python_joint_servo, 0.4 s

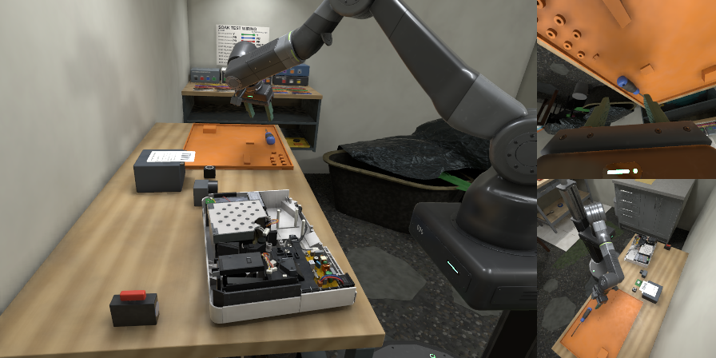R joints 36 62 53 -38 65 -80, 519 -560 127, -26 -51 -82, 87 -49 2, 61. Torso joints 490. Camera 566 523 379, -7 -91 -41, -100 6 5
arm.servo_j([0.637, 1.077, 0.917, -0.671, 1.139, -1.403])
arm.gripper.move(0.061)
torso.move(0.490)

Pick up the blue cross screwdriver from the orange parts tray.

arm.servo_j([0.667, 1.052, 1.149, -1.014, 0.876, -1.254])
arm.gripper.move(0.055)
